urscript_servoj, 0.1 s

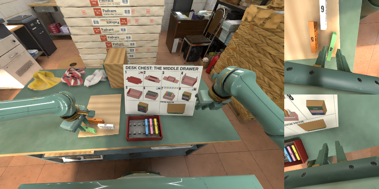R joints 29 50 -23 128 110 -141 101, 394 -290 166, 17 1 -98, -2 -100 -1, 20. L joints 81 64 -105 121 93 -82 -20, 356 285 69, -1 0 -100, -96 27 0, 26. Torso joints 376. Base. Head -2 50. Camera 129 -2 588, 64 -2 -77, -3 -100 0
servoj([0.5076, 0.8640, -0.3996, 2.2349, 1.9204, -2.4542, 1.7626]) # right
rq_move(208) # right
servoj([1.4098, 1.1110, -1.8406, 2.1138, 1.6206, -1.4388, -0.3511]) # left
rq_move(195) # left
set_torso([0.376])
set_base([0.000, 0.000, 0.0000])
set_head([-0.0315, 0.8749])

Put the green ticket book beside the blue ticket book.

servoj([0.5073, 0.8650, -0.3998, 2.2368, 1.9209, -2.4539, 1.7640]) # right
servoj([1.3685, 1.0855, -1.8470, 2.0736, 1.5775, -1.4053, -0.3615]) # left
set_base([0.000, 0.000, -0.0002])
